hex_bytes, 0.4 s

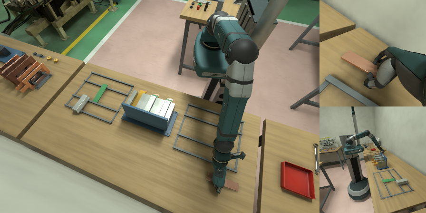R 284 840 62, 22 97 -7, -35 1 -94, 18, tips 17 23 107, 18 68 108, 6 44 69. Base. Camera 842, -1 87 50, 100 1 0

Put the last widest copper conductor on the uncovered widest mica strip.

8607FE661800800800F837FE7FB7FB7FB7F07F58008017C7800800800
